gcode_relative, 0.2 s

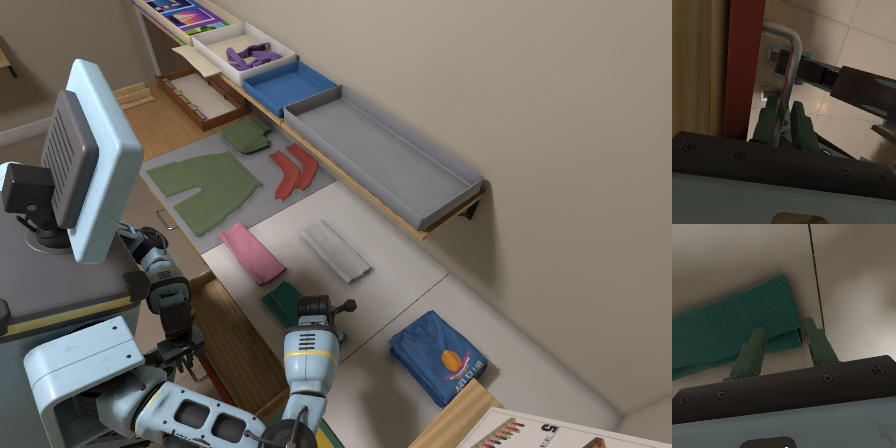R 504 -325 833, 21 0 -98, 0 -100 0, 46. L 166 -78 690, -21 -14 -97, -98 0 21, 17. Base. Camera 201 -669 1831, 44 49 -75, 77 -64 3

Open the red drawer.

T2 G91 G1 X-2.0 Y-0.2 Z0.1 A0.0 B0.0 C0.0 S16.7
